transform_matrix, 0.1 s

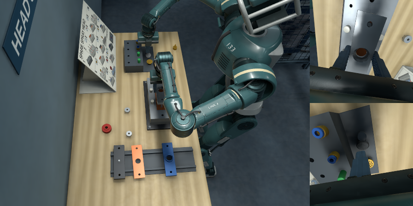R 460 -238 60, 0 0 -100, -99 -11 0, 0. L 387 86 131, 0 0 -100, 99 11 0, 48. Base. Camera 452 875 1179, -3 -56 -83, -100 -2 5
right matrix: 0.110 -0.994 -0.001 0.460 -0.994 -0.110 0.000 -0.238 0.000 0.001 -1.000 0.060; gripper: 0.000
left matrix: -0.107 0.994 -0.002 0.387 0.994 0.107 0.001 0.086 0.002 -0.001 -1.000 0.131; gripper: 0.048
base: 0.000 0.000 0.000

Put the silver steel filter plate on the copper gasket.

right matrix: 0.110 -0.994 -0.001 0.460 -0.994 -0.110 0.000 -0.237 0.000 0.001 -1.000 0.061
left matrix: -0.106 0.994 0.001 0.389 0.994 0.106 0.002 0.089 0.002 0.002 -1.000 0.128; gripper: 0.038
